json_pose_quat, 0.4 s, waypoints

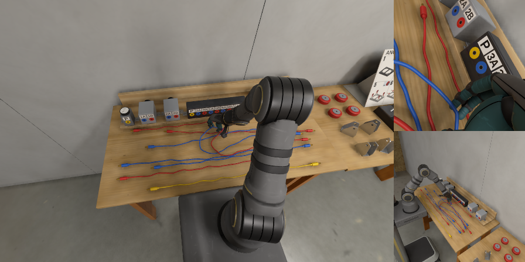R 483 -12 881, 5 -3 -100, 82 57 2, 24, tips 13 21 104, 21 60 105, 5 57 105. Base. Head -9 55. Camera 11 148 1554, 57 -9 -82, -15 -99 0
{"arm": {"position": [0.483, -0.012, 0.881], "rotation": [0.031, 0.463, 0.886, -0.003], "gripper": 0.024, "thumb": [0.013, 0.021, 0.104], "index": [0.021, 0.060, 0.105], "middle": [0.005, 0.057, 0.105]}, "base": [0.000, 0.000, 0.000], "head": [-0.151, 0.958]}

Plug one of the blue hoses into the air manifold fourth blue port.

{"arm": {"position": [0.508, -0.047, 0.891], "rotation": [0.031, 0.486, 0.873, -0.004], "gripper": 0.023, "index": [0.020, 0.057, 0.105]}, "head": [-0.150, 0.958]}
